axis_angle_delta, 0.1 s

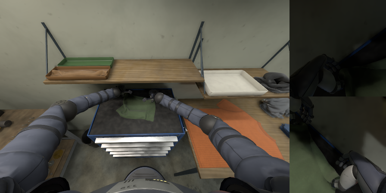R 684 -58 990, 22 5 -97, 95 20 23, 47, tips 15 16 124, 21 77 125, 4 78 125, -13 78 121, -27 80 109. L 741 192 997, 24 0 -97, -97 -1 -24, 38, tips 15 -21 124, 21 -73 125, 4 -73 125, -13 -73 121, -28 -75 109. Base. Head 0 49. Camera 129 -1 1645, 66 0 -75, 0 -100 0

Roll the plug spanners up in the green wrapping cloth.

right position: 1.1 0.3 1.2; rotation: 0.18 -0.98 -0.09 3.1; gripper: 4.7; thumb: 0.0 -0.1 0.0; index: -0.1 0.0 0.0; middle: 0.0 0.0 0.0; ring: 0.0 0.0 0.0; little: 0.0 0.0 0.0
left position: -1.1 0.8 1.6; rotation: -0.02 -1.00 -0.08 3.3; thumb: 0.0 0.1 0.0; index: 0.0 0.0 0.0; middle: 0.0 0.0 0.0; ring: 0.0 0.0 0.0; little: 0.0 0.0 0.0
base: 0.0 0.0 0.0
head: 0.0 -0.1
